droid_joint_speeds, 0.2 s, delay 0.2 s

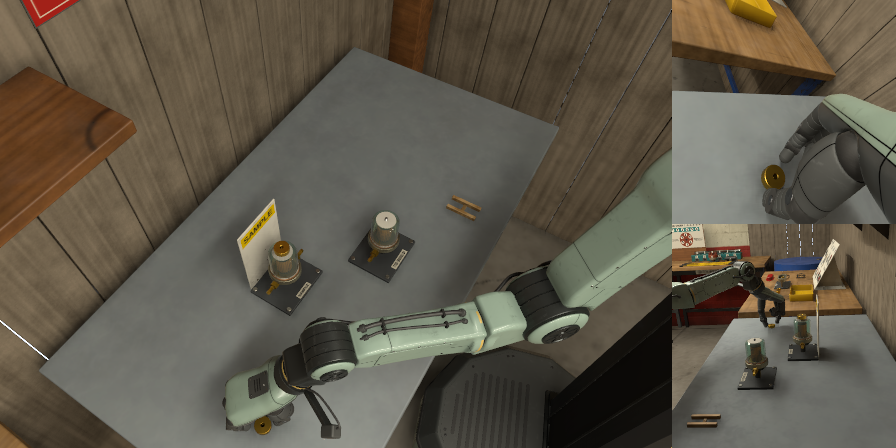R joints -29 15 85 -3 -63 5, 605 305 30, 0 0 -100, 91 42 0, 22, tips 20 27 149, 20 84 150, 8 52 90, -13 48 80. Torso joints 766. Camera 414 503 974, 16 -55 -82, -96 -27 0

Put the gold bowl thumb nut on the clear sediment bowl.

[0.00, 0.00, -0.04, 0.00, 0.04, 0.00, 0.81, 0.000, 0.000, 0.000, 0.000, 0.000, 0.000, 0.000, 0.000, 0.000, 0.000, 0.000, 0.000, 0.000]
